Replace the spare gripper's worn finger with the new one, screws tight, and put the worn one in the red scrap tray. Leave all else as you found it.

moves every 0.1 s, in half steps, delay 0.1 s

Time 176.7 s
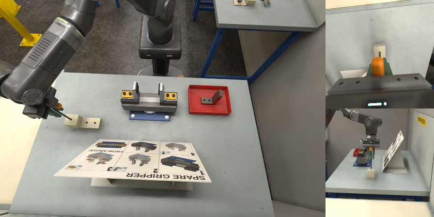C567 R403644306500600500504500600017e462556372

hold
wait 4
R504496502
hold
hold
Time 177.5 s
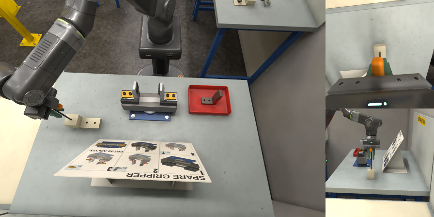C567 R404645306500600500504500600017e462556372

hold
R503500503
R502502505
R500508504
R501512503
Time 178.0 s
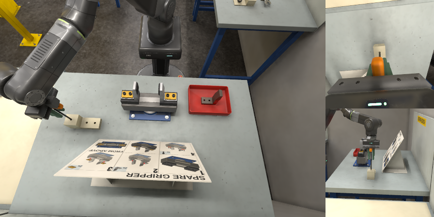C567 R404645306500600500504500600017e462556372

R502510501
hold
hold
hold
R501514503
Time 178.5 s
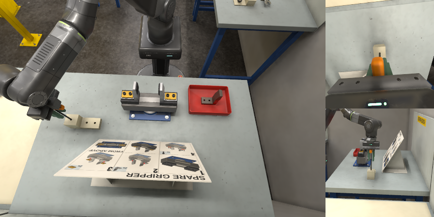C567 R404647306500600500504500600017e462557372

R503534503
R504550502
R504552502
R504536502
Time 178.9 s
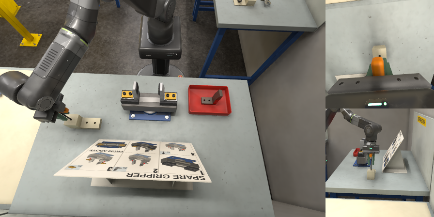C567 R404656306500600500504500600017e461559370

R504516502
hold
hold
hold
R504498502501500498523
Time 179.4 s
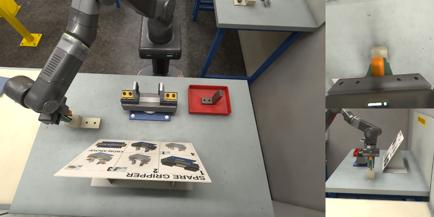C567 R404660306500600500505500600017e460561369

hold
hold
hold
hold
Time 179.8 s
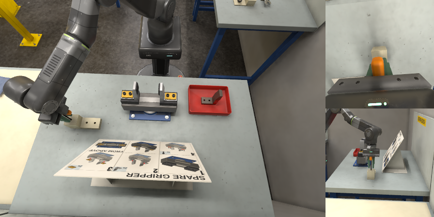C567 R404660306500600500505500600023e460561368

hold
hold
hold
R501482503
R501460503
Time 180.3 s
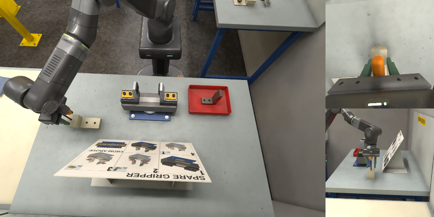C567 R404660306500600500504500600040e460561368

R503430503
R505410502499500502503
R506398501
R508400506500500500530
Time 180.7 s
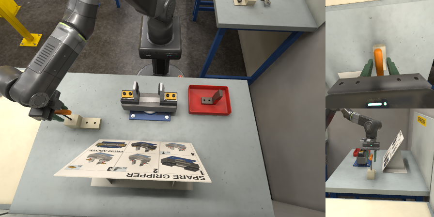C567 R404646306500600500504500600040e462556372

R514410522
R522422538500500500540
R532438551500500500540
R534454552500500500531
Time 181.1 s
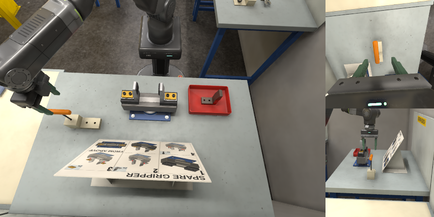C567 R407627310500600500504500600079e466547379

R525472537
R513486519
R506496507
hold
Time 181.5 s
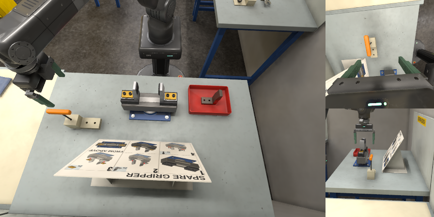C567 R412620318500600500504500600110e471540387

R503498503
hold
hold
hold
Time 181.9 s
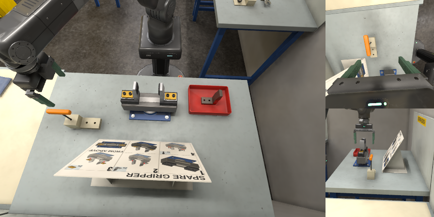C567 R412620318500600500504500600110e471540387

hold
hold
hold
hold
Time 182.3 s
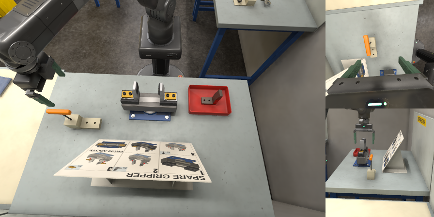C567 R412620318500600500504500600110e471540387

done
